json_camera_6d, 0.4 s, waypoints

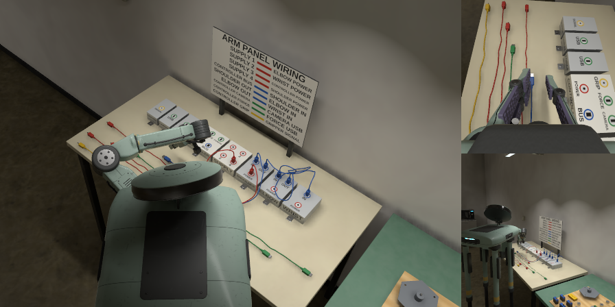R -236 -52 1976, -51 14 85, 65 -58 49, 28. Base. Camera 1586, 6 -67 -74
{"arm": {"position": [-0.236, -0.052, 1.976], "rotation": [-0.561, -0.804, -0.199, 0.654, -0.578, 0.488], "gripper": 0.028}, "base": [0.000, 0.000, 0.000]}

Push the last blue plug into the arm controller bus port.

{"arm": {"position": [-0.259, -0.015, 2.020], "rotation": [-0.542, -0.822, -0.174, 0.651, -0.542, 0.532], "gripper": 0.028}, "base": [0.000, 0.000, 0.000]}
